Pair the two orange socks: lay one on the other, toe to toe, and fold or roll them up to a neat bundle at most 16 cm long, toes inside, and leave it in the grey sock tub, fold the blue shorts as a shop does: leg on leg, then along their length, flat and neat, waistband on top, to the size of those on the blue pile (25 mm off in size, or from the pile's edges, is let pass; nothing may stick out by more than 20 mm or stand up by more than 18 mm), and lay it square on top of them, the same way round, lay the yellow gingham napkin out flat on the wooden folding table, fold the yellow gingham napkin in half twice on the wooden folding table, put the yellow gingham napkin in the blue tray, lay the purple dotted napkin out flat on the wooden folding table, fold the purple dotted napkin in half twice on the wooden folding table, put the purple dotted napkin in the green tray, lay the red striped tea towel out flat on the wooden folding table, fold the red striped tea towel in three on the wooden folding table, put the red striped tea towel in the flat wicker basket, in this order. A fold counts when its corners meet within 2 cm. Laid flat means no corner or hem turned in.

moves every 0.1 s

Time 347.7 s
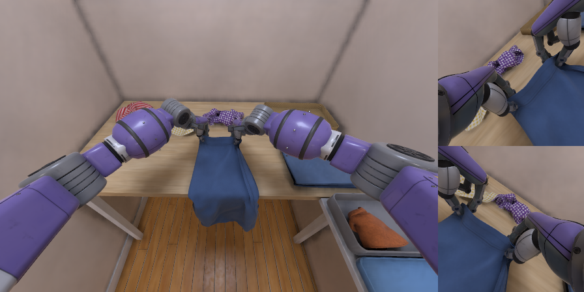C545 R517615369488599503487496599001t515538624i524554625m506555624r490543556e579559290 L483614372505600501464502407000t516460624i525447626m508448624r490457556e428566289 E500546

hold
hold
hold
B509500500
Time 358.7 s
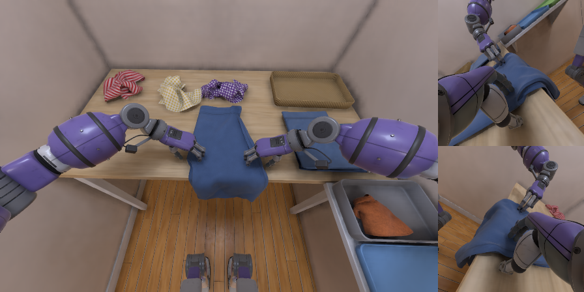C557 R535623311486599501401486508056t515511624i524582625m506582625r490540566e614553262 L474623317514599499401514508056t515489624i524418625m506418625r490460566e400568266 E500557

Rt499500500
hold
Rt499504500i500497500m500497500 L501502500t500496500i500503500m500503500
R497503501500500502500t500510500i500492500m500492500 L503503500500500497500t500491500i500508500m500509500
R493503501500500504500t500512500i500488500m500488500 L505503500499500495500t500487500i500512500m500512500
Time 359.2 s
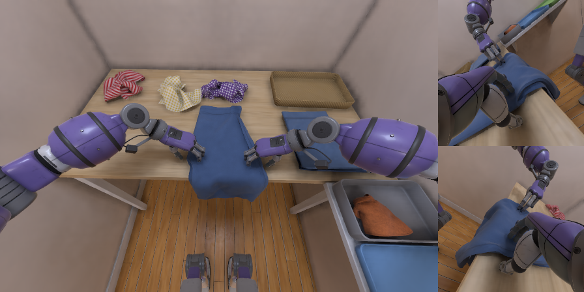C557 R535623312486599501401486509051t515513624i524579625m506579625r490540566e614553263 L475623317514599499401514508051t515488624i524422625m506421625r490460566e400568266 E500557

R491504501500500506500t500512500i500488500m500488500 L507503499499500495500i500512500m500512500
R491504501500500506500t500511500i500488500m500488500 L508504499499500495500t500489500i500512500m500512500
R491505500501500506500t500511500i500488500m500488500 L508504499499500494500t500490500i500512500m500512500
R491505500501500506500t500511500i500494500m500495500 L506505499500500494500t500490500i500506500m500506500
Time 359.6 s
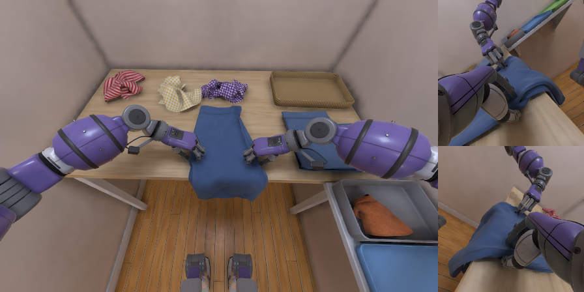C557 R532622312479598502403479508023t515525625i524563626m506563626r490540566e613555263 L478623317521598498403521508023t515475625i524437626m506438626r490460566e401570265 E500557

R494505500t500506500i500499500 L504505499t500492500
Rt501513496i499492497m500493497r500500499 Lt501488497i498508498m499507497r500500498
Rt502524491i498485495m499485494r500500497 L502504500t503477491i497515495m499515494r500500497
Rt503530486i497482493m499483492 Lt504473488i497517494m499516493r500500497
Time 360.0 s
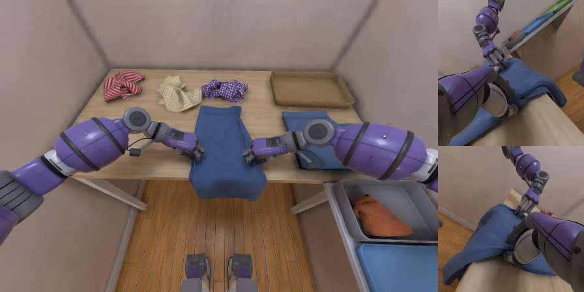C557 R530623312476597502403476508004t516537622i524556624m506556623r490540564e612556262 L479623317524597499403524508003t515463623i523445624m506445624r490460564e401571265 E500557

Rt502524489i497486495m499487494r500500497 Lt503480491i498512495m500511495r500500497
Rt502522490i497488495m500489495r500500497 Lt502483493i498510496m500509496r500500497
Rt502519492i498489496m500490496 L500501500t502483494r500500497
R501502500i498488496r500501497 L500500500i498511496r500499497
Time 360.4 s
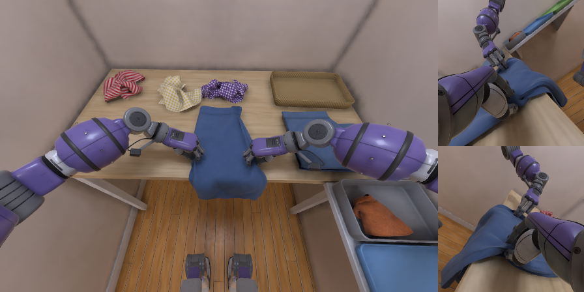C557 R530623312475597502403475508002t516537622i523555624m506554623r490540561e612556262 L479623317524597499403524508002t515464623i522446624m507447624r490460561e401571265 E500557

R500501499t502519493 Lt502482493m498509496r500499497
Rm500490496r500501497e500497502 L500499500m498510496r500499497
Lt502481493i499511496r500499498
Ri498488496r500501498
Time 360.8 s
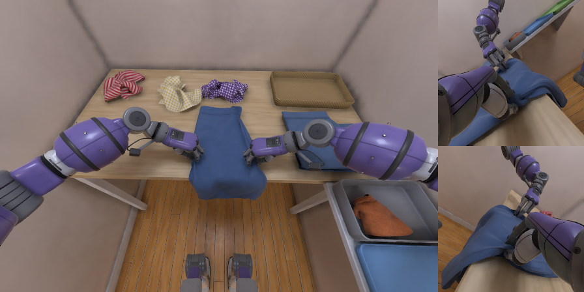C557 R530623312475597502403475508002t516537623i523554625m506553624r490542557e612556263 L479623317524597499403524508002t515464623i523447625m506448624r490458557e401571265 E500557

Rm500490495 Li498511496r500499499
Rr500501499 Lt502480492m500510495r500499499
R501502499i498488495m499490495 Lt502479492
hold
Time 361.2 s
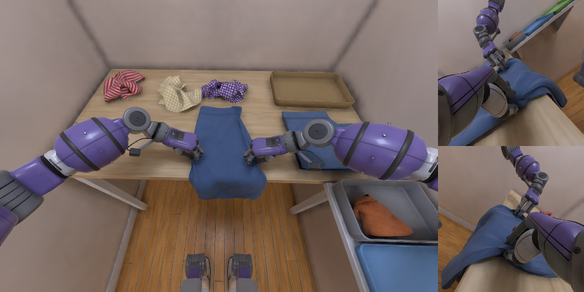C557 R530623312475597502403475508002t516536623i524554625m506553624r490543556e613556263 L479623317524597499403524508002t515465623i524448625m507448624r490457556e401571265 E500557

Li497511496
Lm498510495
hold
Lt502478492
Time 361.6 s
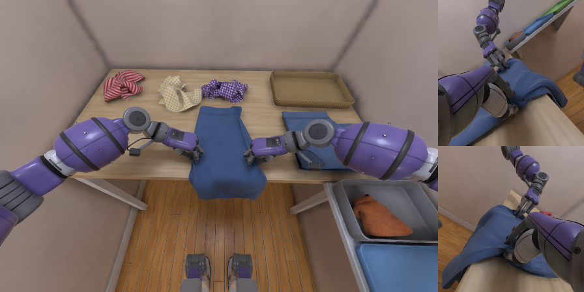C557 R530622312475597502403475508002t517536623i525553625m505552624r490543556e613556263 L479623317524597499403524508002t515465624i523449625m506449624r490457556e401571265 E500557

Lm500510495
hold
Li497511495m499511495
Lt502477491i497512495
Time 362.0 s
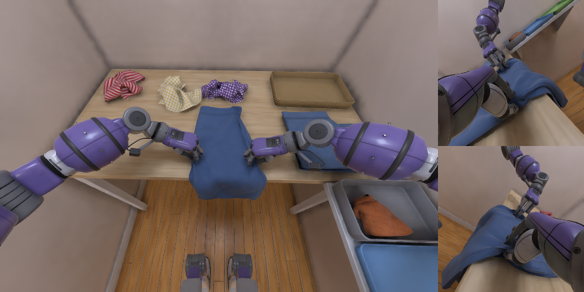C557 R530623312475597502403475508002t517536623i525553625m505552624r490543556e613556263 L479623317524597499403524508002t515465624i523449625m506449625r490457556e401571265 E500557

hold
hold
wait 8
R501500500500499500500 L500499501499500499500
R501497501500499501500 L500496501
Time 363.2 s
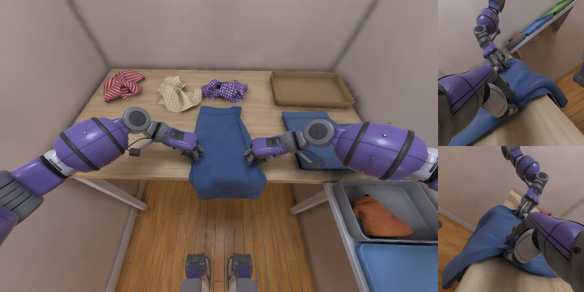C557 R530622312475597502403475508002t517536623i525553625m505552624r490543556e613556263 L479623317525597498403525508001t514465624i523449625m504449625r490457556e401571265 E500557

R501493501500500503500 L500492502500500498500
R501490501500500504500 L499489502500500496500
R500488501500500504500 L499489502500500496500
R500489502500500504500 L499490502500500496500
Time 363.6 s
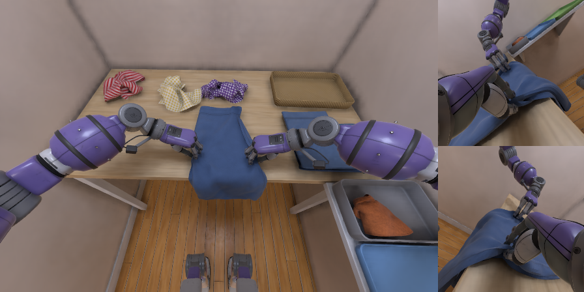C557 R530619312471596502405470508001t517536623i525553625m505552624r490543556e613555261 L479618317529596498405529508001t514465624i523449625m504449625r490457556e400570264 E500557

R501489502500500504500 L500489502500500496500
R501489502500500504500 L500488502499500496500
R501488501500500504500 L499489502499500496500
R501489501501500504500 L499489502500500496500
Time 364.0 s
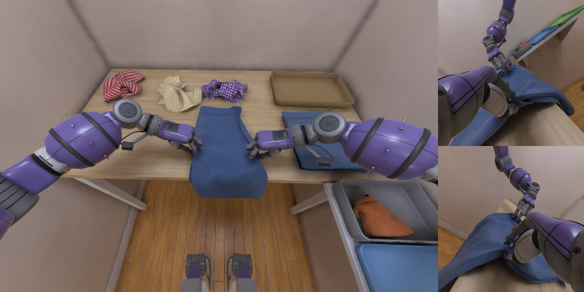C557 R530614313465594503407465508001t517536623i525553625m505552624r490543556e614555260 L479614318535594497407535508001t514465624i523449625m504449625r490457556e400570264 E500557

R500489501500500504500 L499489501500500496500
R500489502500500503500 L500489501499500496500
R501491502500500503500 L500492501499500497500
R501493501 L500494501500500498500
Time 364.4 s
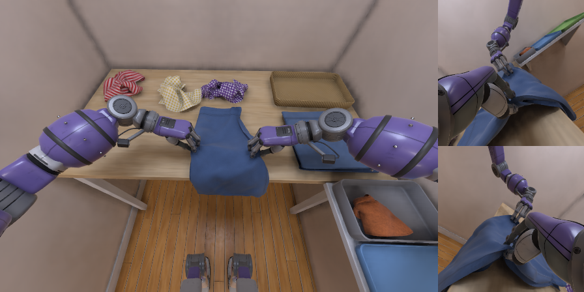C557 R530609314460592503409460507001t517536623i525553625m505552624r490543556e615554259 L479609319540592497409540507001t514465624i523449625m504449625r490457556e399570264 E500557

R501496500500500501500
R500499500 L500499500
hold
hold
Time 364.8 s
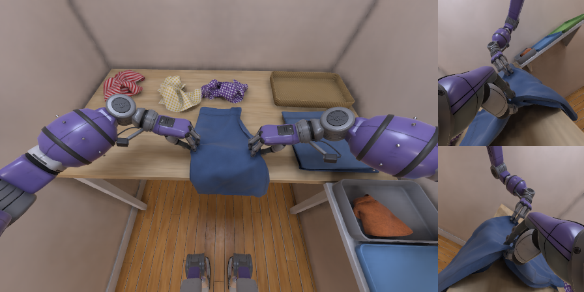C557 R530608314459591503409459507001t517536623i525553625m505552624r490543556e615554259 L479608319540591497409540508001t514465624i523449625m504449625r490457556e399569263 E500557

hold
hold
hold
hold
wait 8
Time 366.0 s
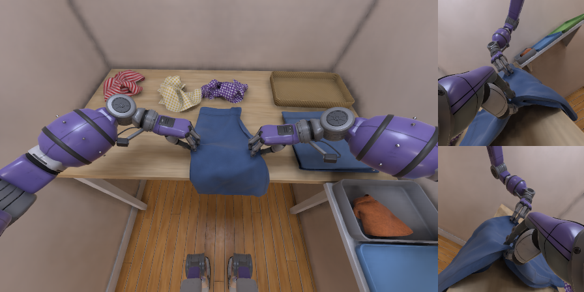C557 R530608314459591503409459507001t517536623i525553625m505552624r490543556e615554259 L479608319540591497409540508001t514465624i523449625m504449625r490457556e399569264 E500557

R500495503501500501500 L500495502
R501489506 L500489505501499499500
R501483509501501501500 L501483508502499498500
R501480511502501501500e502491504 L501479511502498498500e498492506
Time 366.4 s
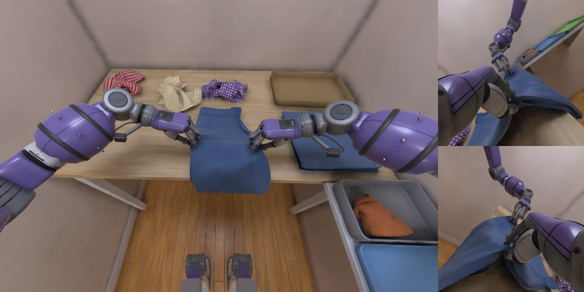C557 R530603317458591505410458507001t517536623i525553625m505552624r490543556e615553259 L479603321542591499410542507001t514465624i523449625m504449625r490457556e399569264 E500557

R501478513502501502500 L501477512502498498500
R502477514503501502500 L500476512502498498500
R502477513502500502500 L500477512502499498500
R501476512502500502500 L500477512502499498500
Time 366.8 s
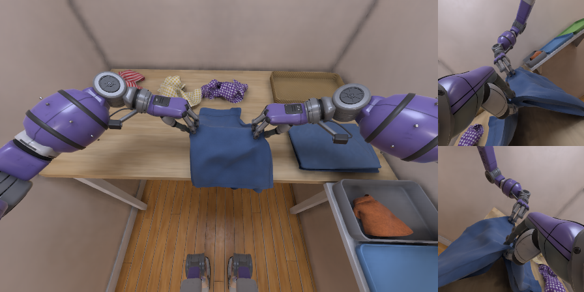C557 R531593323456589508411455506001t517536623i525553625m505552624r490543556e616550261 L479593327544590503411544506001t514465624i523449625m504449625r490457556e399565267 E500557

R501476513503501502500 L501478512502498498500
R501477513503501502500 L501477512502498497500
R501479514502501501500 L501479513502498498500
R502480516502501501500 L501479515503498498500
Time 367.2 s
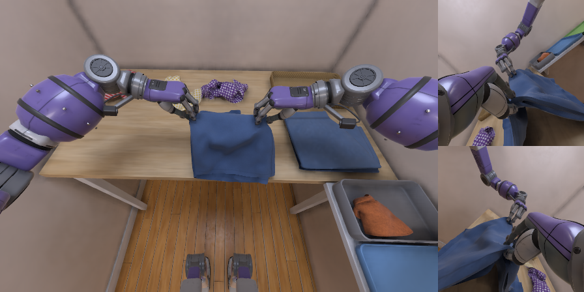C557 R531584329454588512412453506001t517536623i525553625m505551624r490543556e615548263 L480584332547588507412547505001t514465624i523449625m504449625r490457556e400563271 E500557

R503481518503500501500 L501481517503498499500
R503482519503500501500e496494510 L502482517503497499500
R502481519503501501500 L502482517503497499500
R502482519503501501500 L501483517503497499500e504491510
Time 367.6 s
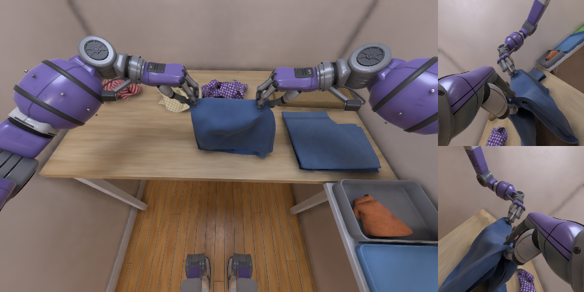C557 R532576337453587516413451504001t517536623i525553625m505551624r490543556e613546267 L481576340548587512412548504001t514465624i523449625m504449625r490457556e402561275 E500557

R502482519503501501500 L502483518503497499500e504491511
R502483519503501501500 L502483518503497499500
R503483519504501500500 L502482518503498499500
R502484519504501500500 L502482518503498499500
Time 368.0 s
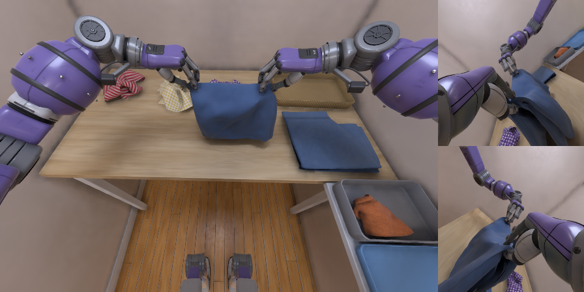C557 R533568345452585521413450503001t517536623i525553625m505551624r490543556e610545272 L481568348549585517413549503001t514465624i523449625m504449625r490457556e405558280 E500557

R502486521503501500500 L502485519504497499500
R502488523503501501500 L501489519504496499500
R502490524504501500500 L501491521504496500500
R502492524504501500500 L501492522504497500500
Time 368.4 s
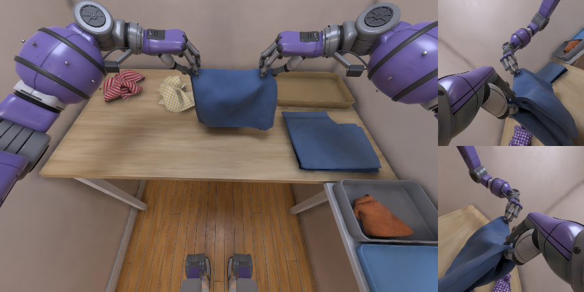C557 R534564355452584525414450501001t517536623i525553625m505551624r490543556e606545278 L482564357549584524413550501001t514465624i523449625m504449625r490457556e409555284 E500557

R502492524504502500500e488495514 L502493522504497500500
R502493524504502500500e487494514 L502494522504496500500
R501492525504501500500e486494515 L502493523504496500500
R501494524504501499500 L502494521504497500500
